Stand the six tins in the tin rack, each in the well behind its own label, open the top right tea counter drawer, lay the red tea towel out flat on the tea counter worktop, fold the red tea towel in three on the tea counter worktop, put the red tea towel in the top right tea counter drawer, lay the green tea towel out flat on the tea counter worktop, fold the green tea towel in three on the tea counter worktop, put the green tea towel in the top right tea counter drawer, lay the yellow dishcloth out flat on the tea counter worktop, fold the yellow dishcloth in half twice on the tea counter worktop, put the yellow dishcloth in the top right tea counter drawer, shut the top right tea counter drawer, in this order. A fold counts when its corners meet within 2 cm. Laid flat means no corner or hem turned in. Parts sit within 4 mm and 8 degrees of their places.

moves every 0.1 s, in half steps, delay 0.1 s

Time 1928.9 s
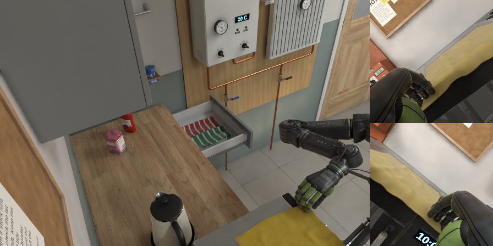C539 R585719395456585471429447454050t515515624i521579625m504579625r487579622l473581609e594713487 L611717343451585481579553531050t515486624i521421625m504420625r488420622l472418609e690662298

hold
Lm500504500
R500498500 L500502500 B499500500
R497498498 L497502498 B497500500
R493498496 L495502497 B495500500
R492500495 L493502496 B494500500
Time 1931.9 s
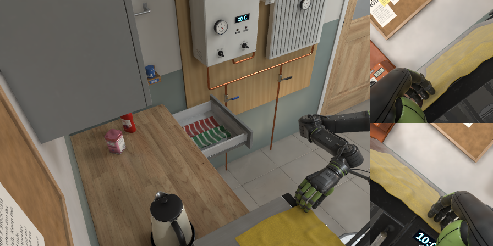C539 R585719395456585471429448454049t515515624i521579625m504579625r487579622l473581609e617714493 L611717343450585481579553530050t515486624i521421625m504421625r488420622l472418609e709665311

R500500500496500507500t500502500r500494500l500495500 L500500500499500506500t500498500i500501500m500501500r500506500l500506500
R498502499493500512500t500508499i500497500m500498499 L500500500494500513500t501492500i500504500m500502500
R498502499490500515500t500505500i500498501m500499500 L500502500493500515500t500495500i500502500m500501500
R500502500490500515500t500512499i500493500m500496500r500498500l500498500 L500500500495500516500t501487498i500507499m500504499r500503500l500502500
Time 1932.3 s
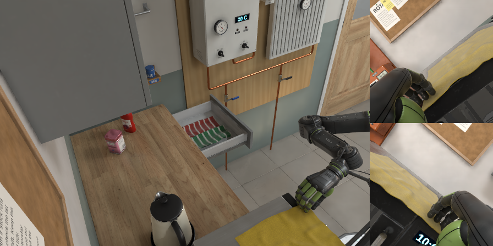C539 R584719394450580468433441456042t515520624i521577625m504578625r487574622l473577609e618716495 L610717343444580478575560528042t515480624i521423625m504423625r488426622l472424609e708668310

R500502500489500514500t500501500i500499500m500499500l500498500 L500500500495500516500t500498500i500502500m500501500l500502500
R500502500489500514500t500510498i500494499m500496499r500497500l500497500 L500500500494500517500t500491498i500506499m500503500r500503500l500503500
R498500499492500514500t500498501i500496500m500495500r500498500 L498500499495500516500t499503501i500503501m500504501r500501500l500501500
R498498499493500512500t500500501i500496500m500496501r500496500l500496500 L497498498495500511500t499500501i500504501r500503500l500504500e492508502
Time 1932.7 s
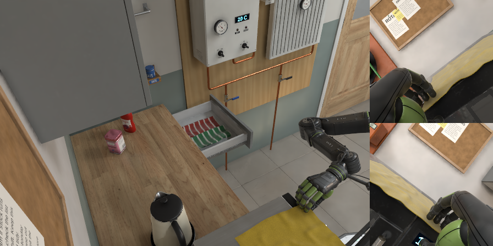C539 R584719394442572462440431461031t515528623i521572625m504573625r487571622l473574609e620720496 L609717342435572476567569526031t515473623i521429625m504427625r488429622l472427609e707673309

R497498498494500510500i500496500m500496501 L497496498495500511500i500504500m500504500r500503500
R498496499495500508500t500502500i500496500m500495500r500496500l500496500 L498496499496500510500t500498500i500502500m500501500r500505500l500505500
R498496499497500505500i500496500m500495500 L498496499499500506500t501488497i500506498m500504499r500505500l500504500
R499496497t500505499i500498500m500499500r500496500l500496500 L498494499t500496500i500504500m500505500r500503500
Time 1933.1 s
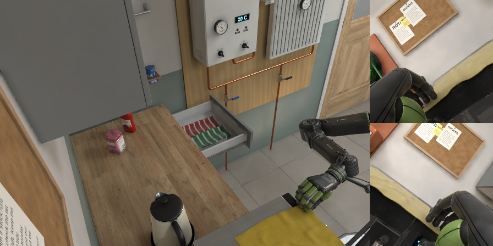C539 R583719393438567459444426463027t515526624i521568625m504568625r487567622l473569609e621723497 L608717342431567474563574524025t515472624i521433625m504430625r488434622l472432609e706674309

R498494499t500503500i500496500m500496500r500498500 L500494500
R500494500t500506499i500497499m500498499r500496500l500496500 L500494500t500501502i500502501m500504501r500502500l501502500
R500494500503500495500t500502501i500496500m500495500r500498500l500498500 L498494499501500494500t500499500i500501500m500501500r500504500l501504500
R498492499506500490500t500504499m500498499r500496500l500496500 L498492499505500489500t501490497i500506498m500503499r500505500l500505500
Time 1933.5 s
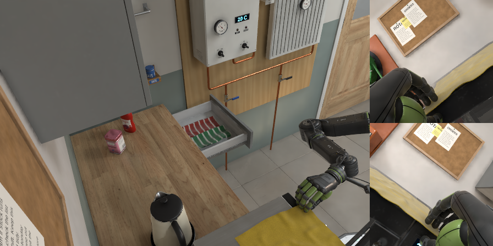C539 R582718393439568460443427463018t515532624i521564625m504565625r487563622l473565609e620722496 L607716341432568474564573524019t515469625i521436625m504435626r488437622l473435609e706673309

R498490499507500488500t501511497i500493499m500496499r500497500 L500490500505500489500t500496499i500502499m500502499r500505500l500505500
R499492497507500488500t500503500i500496500m500495500r500497500l500497500 L500492500504500486500t501490497i500505499m500503499
R501492498507500488500t500502499i500498499m500499500r500498500l500498500e491476492 L498490499504500486500t499502502i500501502m500504501r500501500l500501500
R500492500508500486500t501511497i499493498m500497499r500497500l500497500 L500490500507500485500t499501502i500501501r500501500l500501500
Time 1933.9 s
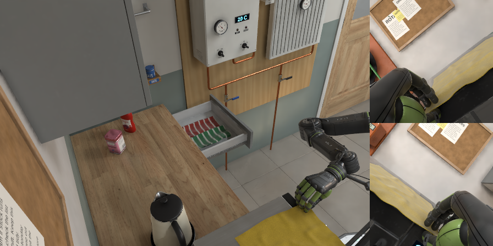C539 R582717393445576464437434459009t516537623i521560625m504561625r487560622l473561609e618717494 L607715341439576477571565527007t516461623i521441625m504439625r488442622l473440609e707669310

R500490500510500487500t502522490i499488495m500494497r500497500l500497500 L500490500507500485500i500502501m500504501
R501488498510500487500t502520491m500494498 L500490500506500487500t501491497i500506498m500503499r500505500l500505500e500474512
R501490498506500490500t501513494i500491497r500498500 L499490502505500489500t502479492i499512496m500506497r500505500l500505500e500476512
R500490500504500493500t501508497i500493498m500499500l500499500 L501490503503500492500t503474488i499514494m500507496r500505500l500505500e500486507
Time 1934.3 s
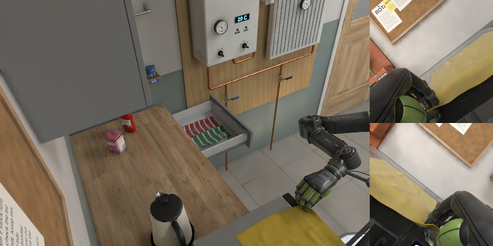C539 R581716392452582469431443455000t516546620i521557624m504556623r487557622l473559609e617713492 L607713341447582480577557529000t515458623i521445624m504444624r488446622l472444609e708664312

R500494500503500495500 L500492500503500492500t502481492i499512496m500505498
R501492498503500495500t501509497i500491498m500498500r500498500l500498500 L500492500501500494500t502486494i500510497m500502500
R503494499t501511496i500490497 Lt503486494i500511496
Rt501512495m500497499l500498500 Lt503484493i499512495m501503499r500501500l500501500
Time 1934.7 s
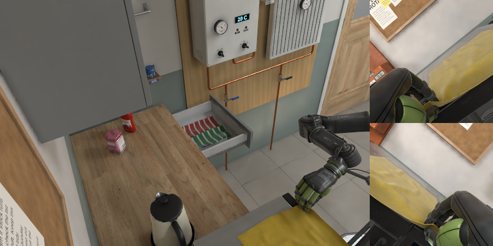C539 R581715392455585471429447454000t516546621i521557625m504556624r487555622l473557609e616711490 L606713341450585481579553530000t515456622i521444625m504446624r488448622l472446609e708663312

Rt501514494i499488496m500496499r500498500l500498500 Lt503483492i499513495
Rt501515493i498488495m500495499 Lt503482492m500504498
Rt501516492i498487495 Lt503481491i499514494m500504498
Rt502518491i499486494m500495498r500499500l500499500 Lt503480490
Lt503479490i498515494m501505498
hold
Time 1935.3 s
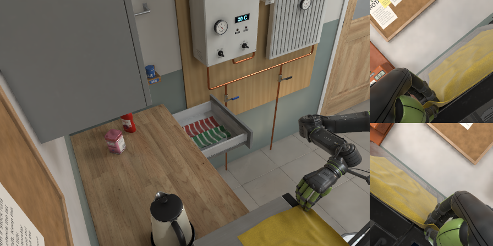C539 R581715392455585471429447454000t517546621i521557625m504554624r487552622l473554610e616711490 L606713341450585481579553530000t514455622i520444625m505447624r488449622l472447609e708663312

Rm501496498 Lr500501500
Rl500499500 Ll500501500
Lm500505498
Ri499485494
hold
R497488498501500498500 L497486498501500498500i500516494
R489470495r500499500 L488470493502500497500
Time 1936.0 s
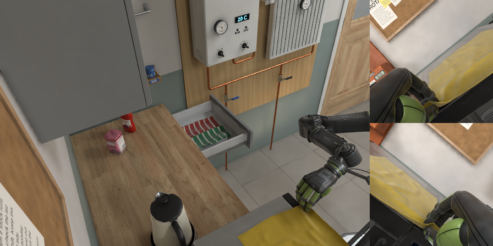C539 R581715392456585471429447454000t517546621i522556625m504554624r487552622l473553610e616711491 L606713341450585481579553530000t514455622i520444626m504447624r488450622l472448609e708663312

R484456492501500498500t501518491 L483458489502500497500t504478489i499516493
R484454492502500497500 L481456488r500501500l500501500
R484454492502500497500 L483456489501500498500
R484454492 L485454490502500497500e497476517
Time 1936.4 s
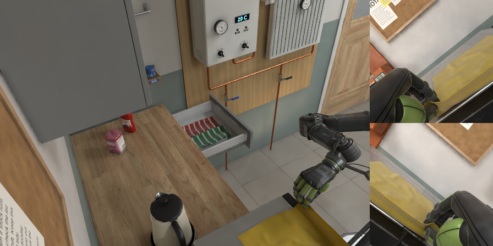C539 R577705390458586473428450453000t517547621i523556625m504554624r487551622l473553610e614706486 L602703339453586482580551531000t515454622i522445625m504446624r488451622l472449609e709659314

R485454493501500498500 L485454493
R487454494501500498500 L485454493499498497500
R487454494501500498500e496464483 L486454492
R485454493501500498500e497466479 L486452492501500498500
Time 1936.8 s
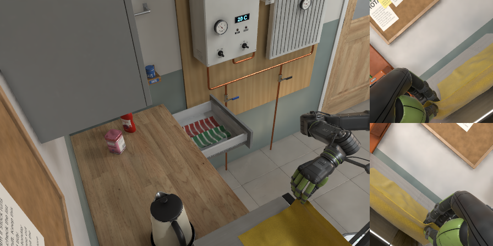C539 R573696388459587473427451452000t517547621i523556625m504554624r487551622l473553610e613699482 L598694337455587482581549532000t515454622i522445625m504446624r488451622l472449609e709654318

R485452493501500498500 L486454492
R488452493501500498500 L486452492501500498500
R490454494501500498500 L488454493e492482516
R489452495501500498500 L489452495501500498500
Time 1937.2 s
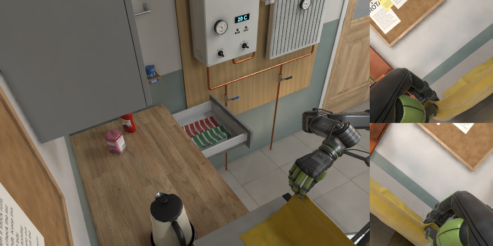C539 R570686387461588474426453452000t517547621i523556625m504554624r487551622l473553610e613693477 L595684335456588484582547532000t515454622i522445625m504446624r488451622l472449609e708651321

R490452494 L490452496
R490454494501500498500 L492452495501500498500
R492452495 L492452495
R493452496 L492452495499500497500
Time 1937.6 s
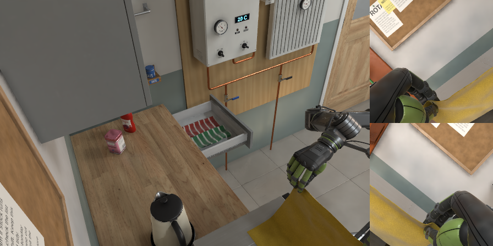C539 R567677385462589475425455451000t517547621i523556625m504554624r487551622l473553610e614686473 L592675334457589484583545532000t515454622i522445625m504446624r488451622l472449609e706648323

R493452496500500500500 L492452495
R492452497 L492452497e486490519
R494452499 L494452499e487490520
R495452497500500500500 L495452497e486492519
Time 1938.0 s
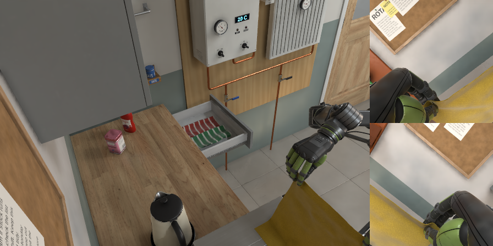C539 R565667384463589475425455451000t517547621i523556625m504554624r487551622l473553610e615680468 L590665333459590484584544532000t515454622i522445625m504446624r488451622l472449609e704646327

R495452497 L495452497
R495452497 L495450497500500500500
R497452498501500498500 L495452497
R497450498 L497452498
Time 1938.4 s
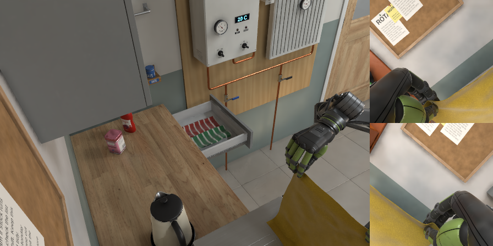C539 R563657383464590476425456451000t517547621i523556625m504554624r487551622l473553610e618672463 L588655332459590484584544532000t515454622i522445625m504446624r488451622l472449609e701645331

R498450499 L497452498500500500500
R498450499 L498452499
R500462500 L500464500
L502482501500500500500
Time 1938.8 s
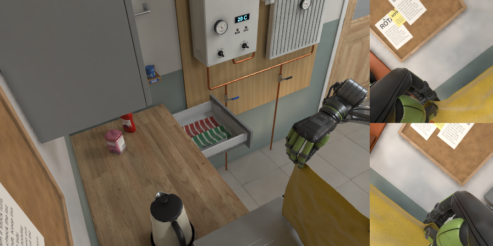C539 R562647383464590476425457451000t517547621i523556625m504554624r487551622l473553610e622665458 L587646331459590485584544532000t515454622i522445625m504446624r488451622l472449609e697644336

hold
hold
hold
hold
